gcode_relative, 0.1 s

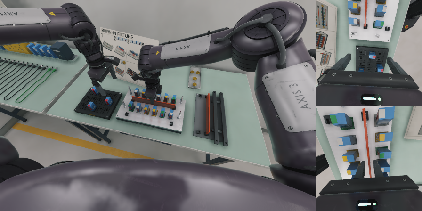R 496 60 86, 1 0 -100, 99 -16 1, 24. L 508 285 178, 0 -1 -100, -99 16 0, 110. Base. Camera 127 7 603, 54 4 -84, 7 -100 0

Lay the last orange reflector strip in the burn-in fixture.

T1 G91 G1 X0.0 Y-0.5 Z8.7
